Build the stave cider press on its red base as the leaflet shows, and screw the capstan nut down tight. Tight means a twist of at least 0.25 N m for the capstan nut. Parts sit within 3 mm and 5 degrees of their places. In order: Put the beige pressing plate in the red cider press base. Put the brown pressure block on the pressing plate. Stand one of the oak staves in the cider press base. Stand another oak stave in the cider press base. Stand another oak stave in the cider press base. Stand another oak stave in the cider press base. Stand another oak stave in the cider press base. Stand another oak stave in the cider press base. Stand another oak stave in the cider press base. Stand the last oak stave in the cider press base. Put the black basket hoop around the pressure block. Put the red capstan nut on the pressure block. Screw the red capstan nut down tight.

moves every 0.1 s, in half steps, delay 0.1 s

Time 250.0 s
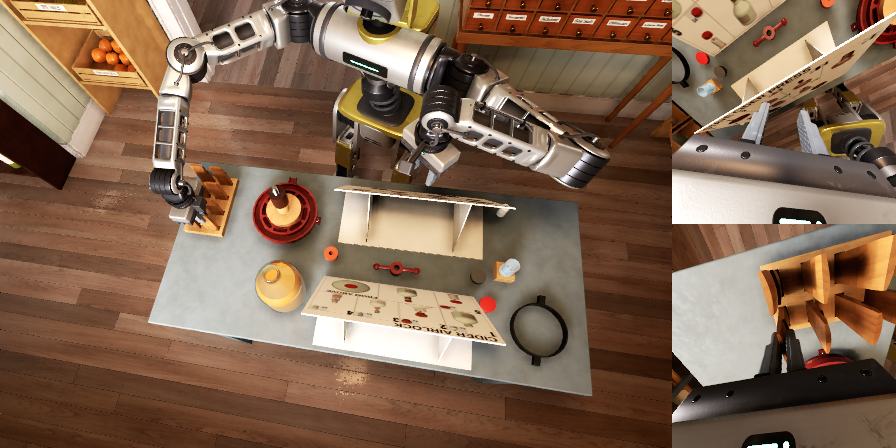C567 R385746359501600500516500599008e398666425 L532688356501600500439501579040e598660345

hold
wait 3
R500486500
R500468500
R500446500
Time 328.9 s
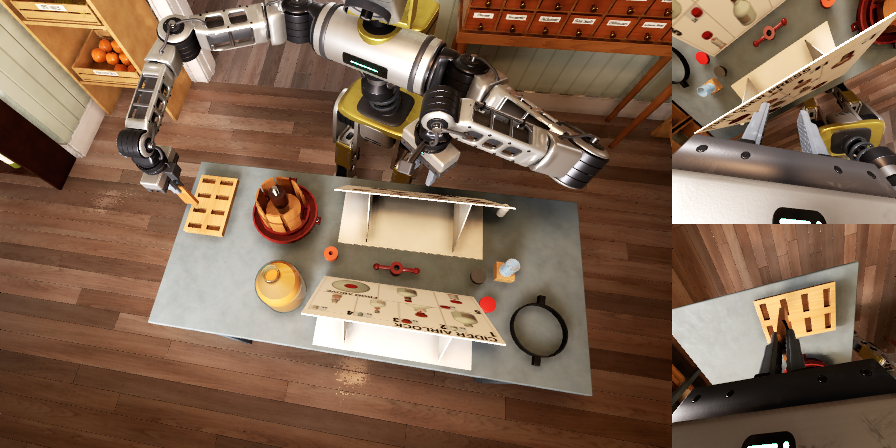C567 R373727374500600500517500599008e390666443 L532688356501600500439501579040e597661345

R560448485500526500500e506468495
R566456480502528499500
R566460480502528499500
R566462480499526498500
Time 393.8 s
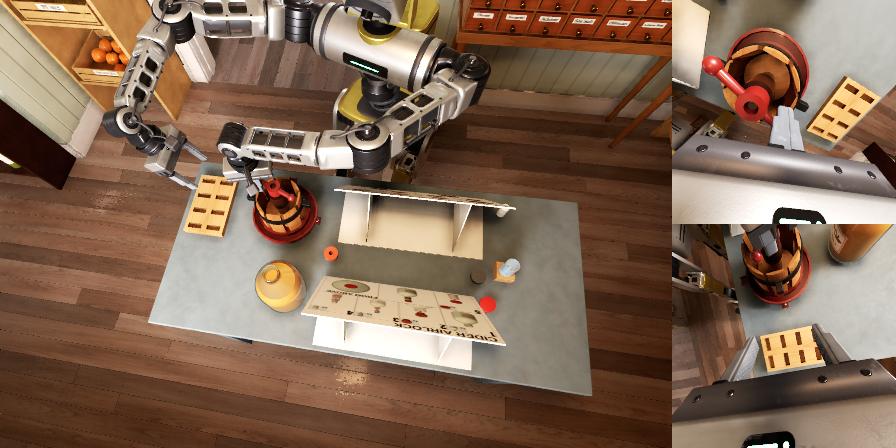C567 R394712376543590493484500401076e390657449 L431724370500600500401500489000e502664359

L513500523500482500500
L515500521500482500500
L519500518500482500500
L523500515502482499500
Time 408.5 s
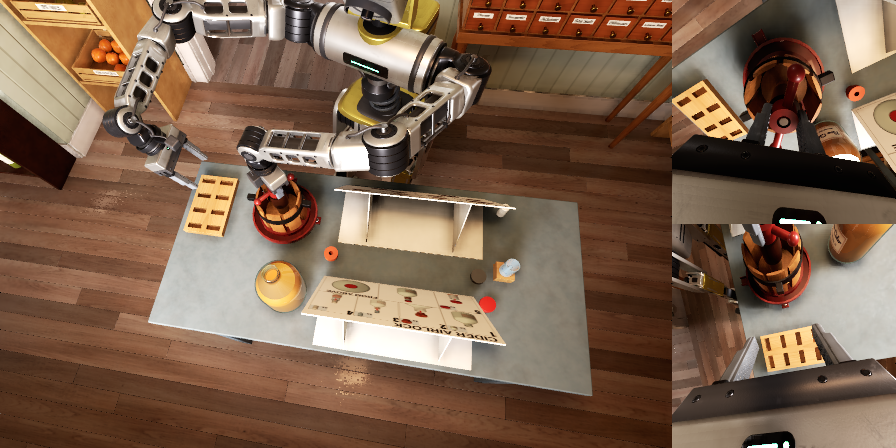C567 R394712376543590493484500401076e390657449 L441726369500600500560500420034e510657353

L497502500500528500500
L496502501500512500500
hold
hold
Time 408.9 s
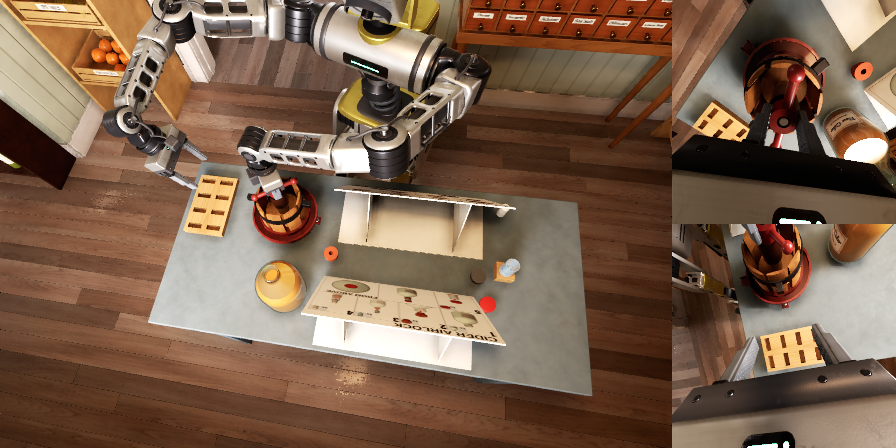C567 R394712376543590493484500401076e390657449 L441726369500600500540500408034e510658352

hold
L496504501500506500500
L496504501500512500500
L496504501500518500500
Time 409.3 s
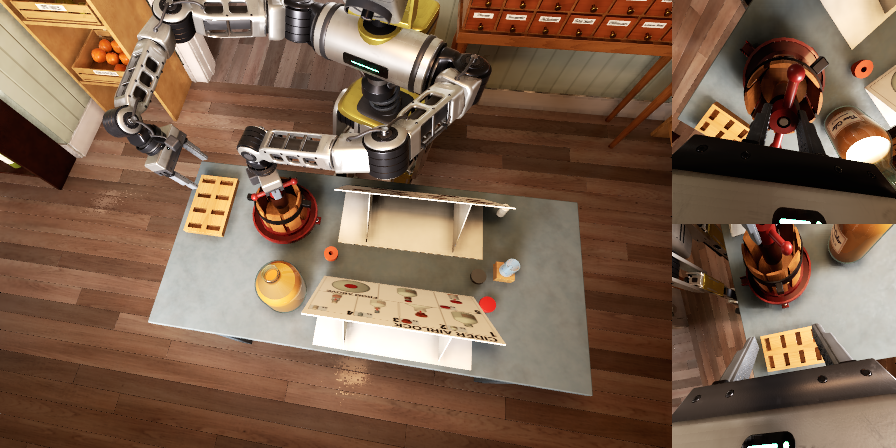C567 R394712376543590493484500401076e390657449 L441726369500600500537500407034e510658352

L496504501500522500500
L496504501500526500500
L496502501500526500500
L496504501500526500500
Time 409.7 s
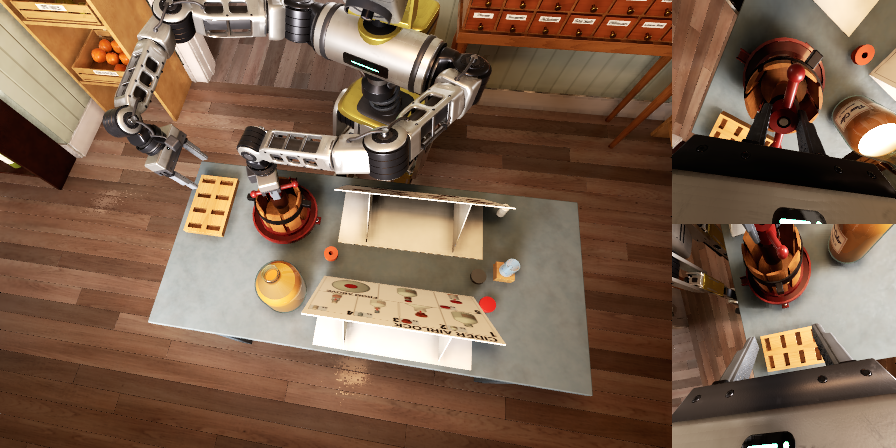C567 R394712376543590493484500401076e390657449 L441726369500600500520500402034e510659352

L496502501500526500500
L496504501500526500500
L496502501500526500500
L496504501500526500500
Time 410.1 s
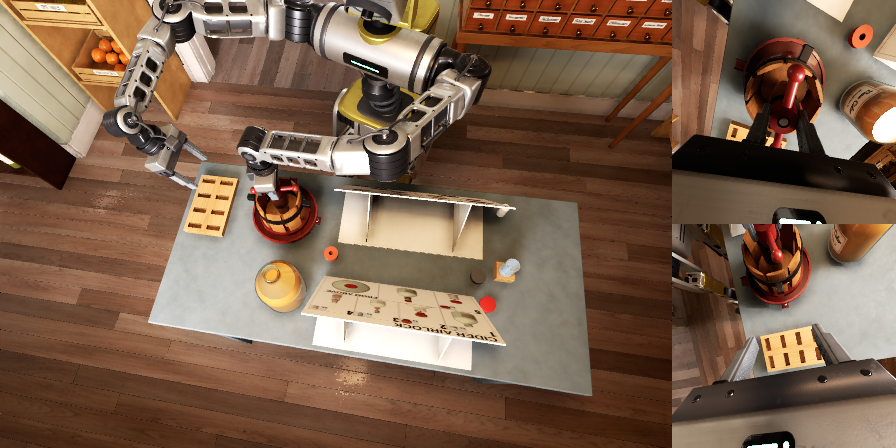C567 R394712376543590493484500401076e390657449 L441726369500600500501500400034e510660352

L496504501500526500500
L496502501500526500500
L496504501500526500500
L496504501500526500500
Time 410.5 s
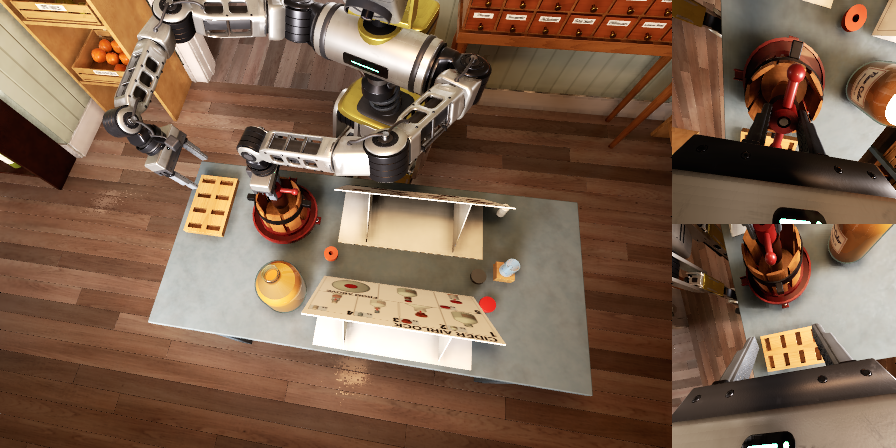C567 R394712376543590493484500401076e390657449 L441726368500600500481500402034e510660351

L496504501500526500500
L496504501500526500500
L497502503500526500500
L497502503500526500500
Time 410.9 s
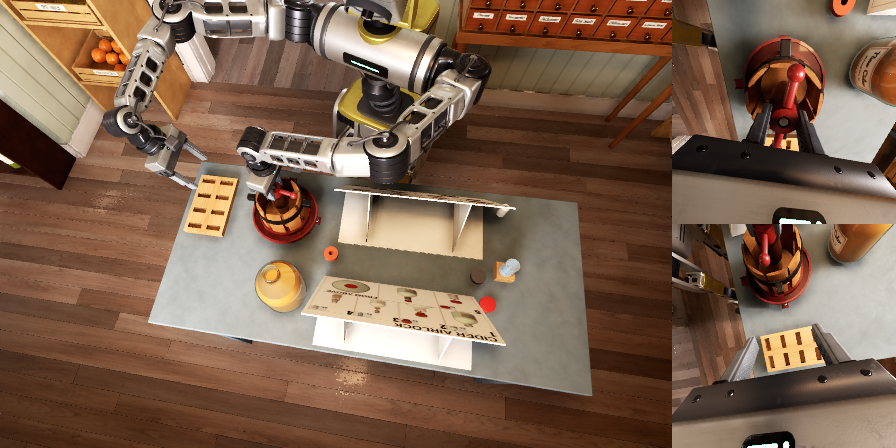C567 R394712376543590493484500401076e390657449 L441726368500600500462500408034e510661351

L497504503500528500500
L497504503500528500500
L497502503500526500500
L497504503500526500500
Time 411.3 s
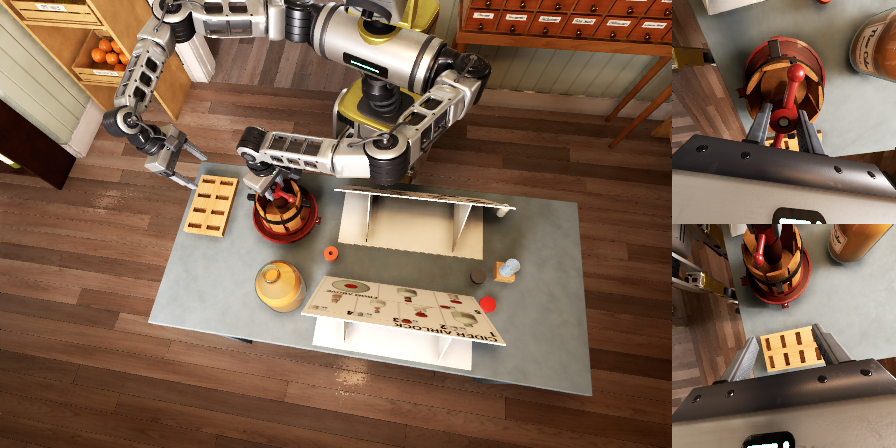C567 R394712376543590493484500401076e390657449 L441726368500600500444500417034e510662351

L497504503500526500500
L497504503500526500500
L497504503500526500500
L497502503500526500500
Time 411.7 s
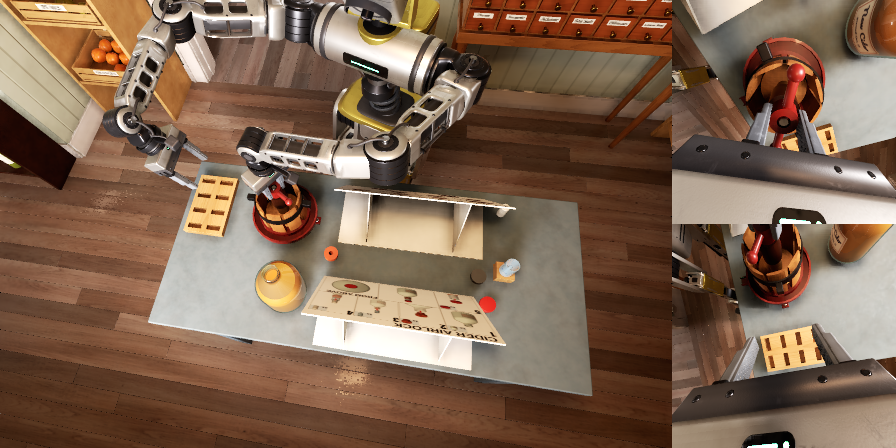C567 R394712376543590493484500401076e390657449 L441726368500600500429500430034e510662351

L497504503500528500500
L497504503500528500500
L497504503500528500500
L500500500500492500500
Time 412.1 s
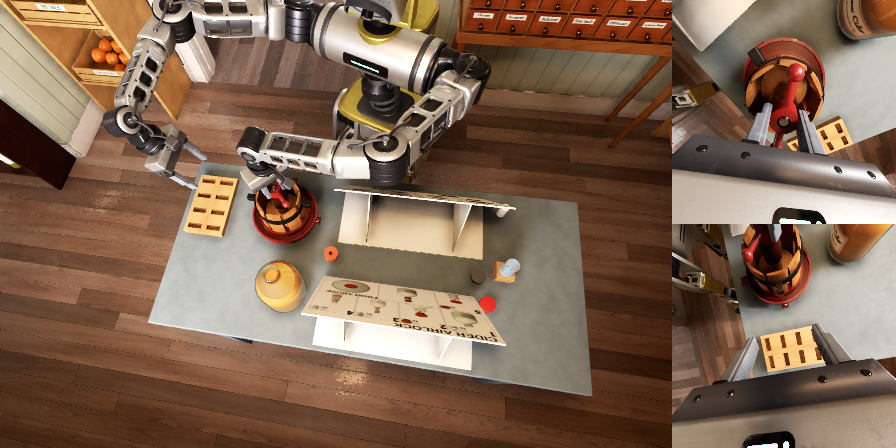C567 R394712376543590493484500401076e390657449 L441726368500600500417500444034e510663351

hold
hold
L500500500500496500500
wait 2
L499500498500500500500
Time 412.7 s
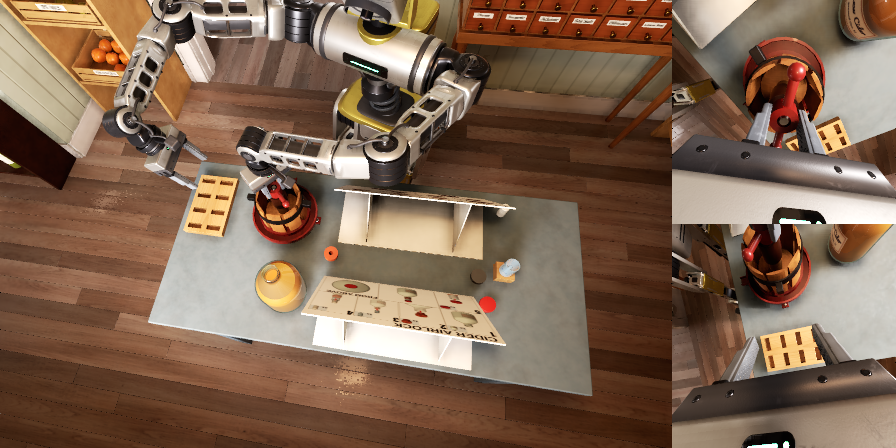C567 R394712376543590493484500401076e390657449 L441726368500600500420500440034e510663351

hold
L500500497500502500500
L500500497500504500500
L500500497500506500500
L499500498500508500500
L500500500500508500500
L500500500500508500500
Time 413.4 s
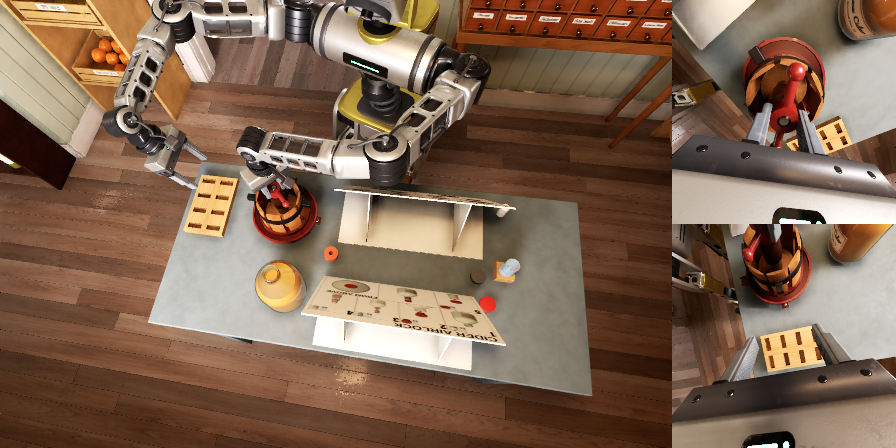C567 R394712376543590493484500401076e390657449 L441726368500600500419500441034e510663351

hold
L502500499500506500500
L502500499500506500500
hold
L502500499500506500500
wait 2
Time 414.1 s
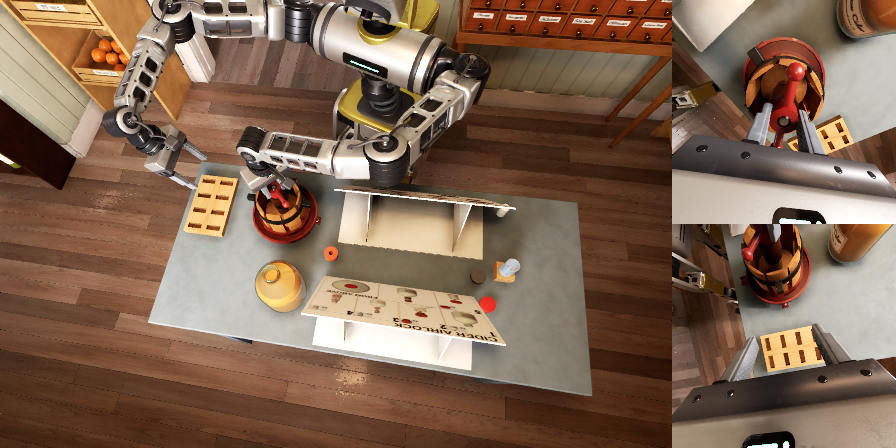C567 R394712376543590493484500401076e390657449 L441726368500600500418500443034e510663351

hold
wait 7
L502500499500504500526
hold
hold
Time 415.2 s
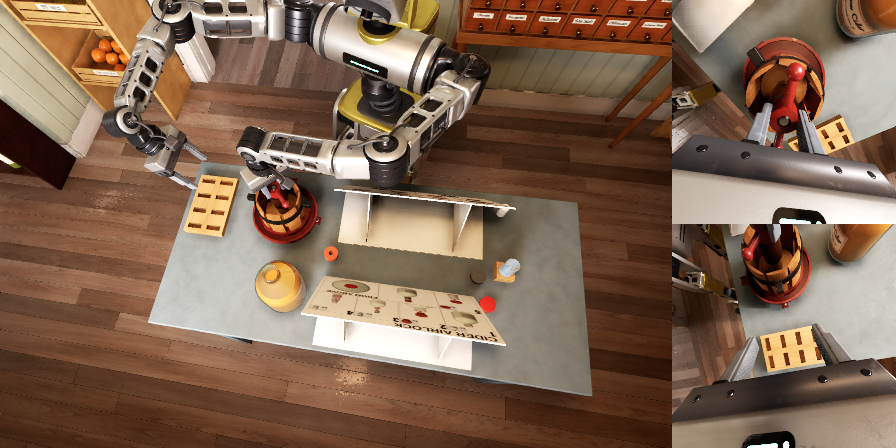C567 R394712376543590493484500401076e390657449 L441726368500600500417500444048e510663351

hold
hold
hold
L498490501
L497478500
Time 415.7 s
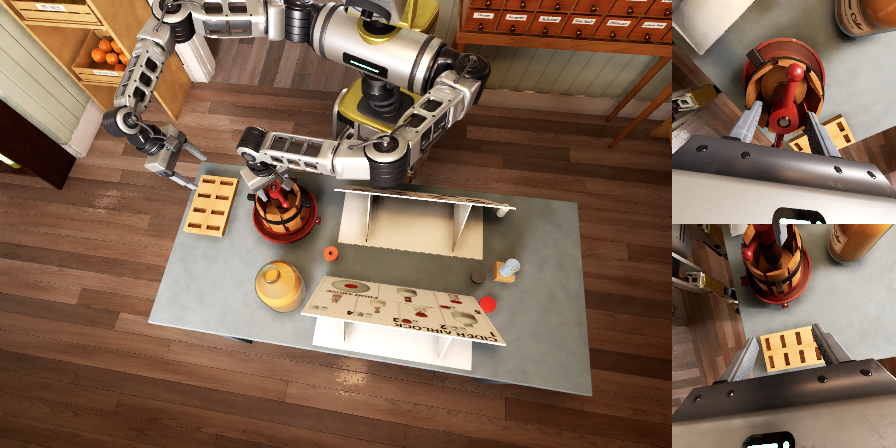C567 R394712376543590493484500401076e390657449 L441726368500600500417500445060e511663351

L499464498
L500456500
L501446502
L503442503
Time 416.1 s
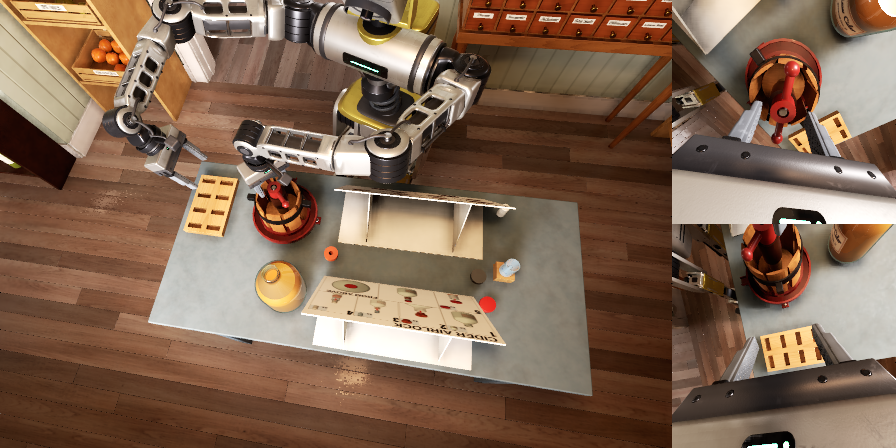C567 R394712376543590493484500401076e390657449 L441719368500600500417500445060e511659351

L505440509
L509440514
L512440518
L516444520
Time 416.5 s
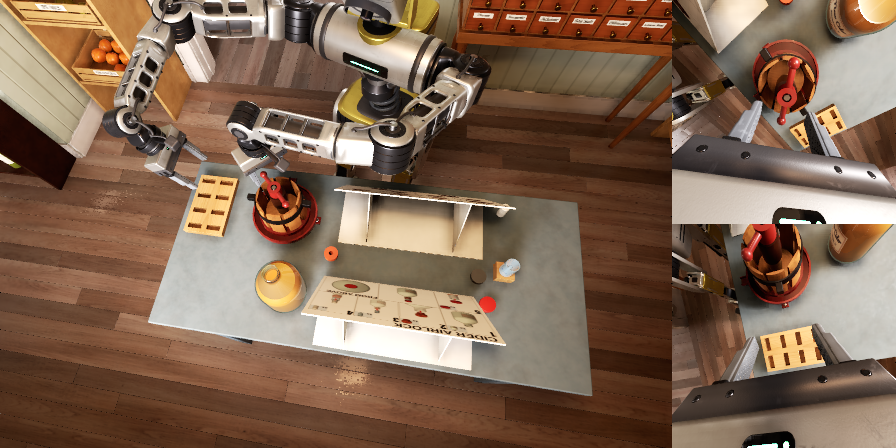C567 R394712376543590493484500401076e390657449 L442706370500600500417500445060e512653352

L516448520
L515454519
L513460516
L510466515
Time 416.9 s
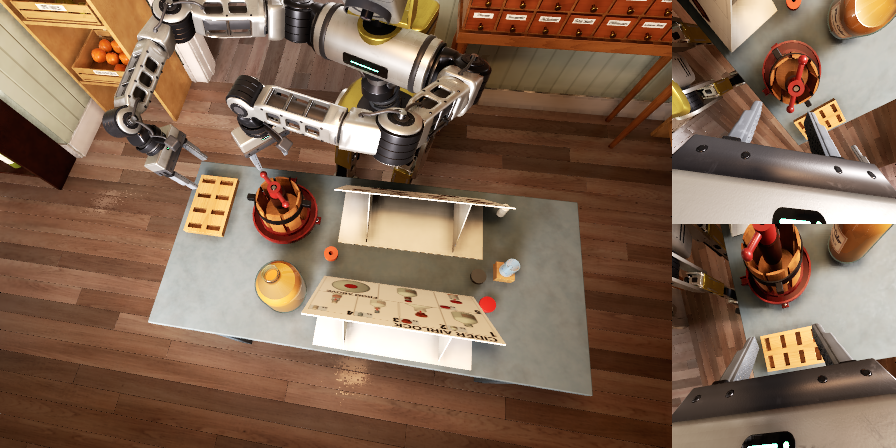C567 R394712376543590493484500401076e390657449 L446694374500600500417500445060e514647353

L506476511
L505484506
L503492503
hold
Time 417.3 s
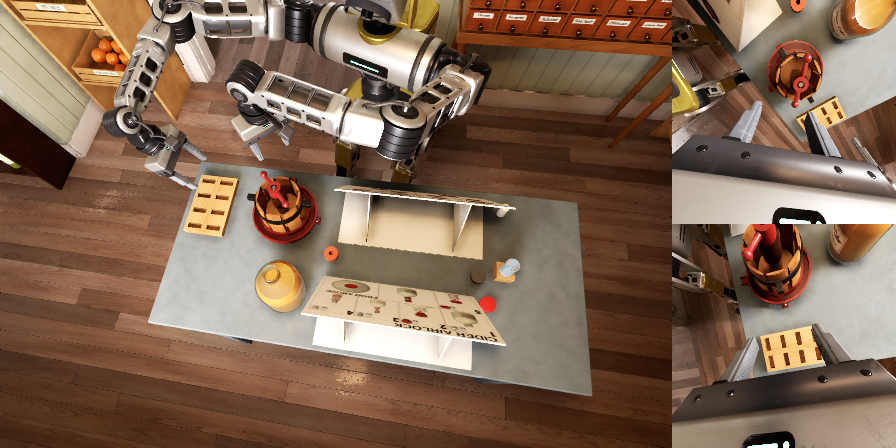C567 R394712376543590493484500401076e390657449 L447689377500600500417500445060e515644354

L500500500
hold
hold
hold
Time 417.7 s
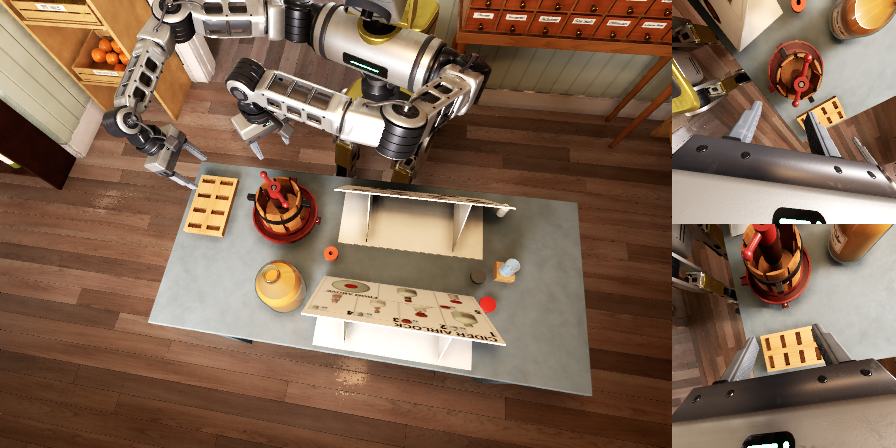C567 R394712376543590493484500401076e390657449 L447688377500600500417500445060e515643354

hold
hold
hold
hold
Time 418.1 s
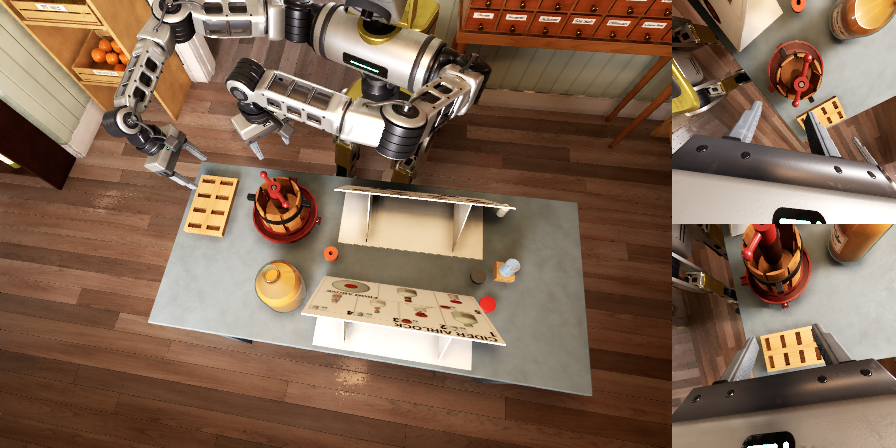C567 R394712376543590493484500401076e390657449 L447688377500600500417500445060e515643354

done
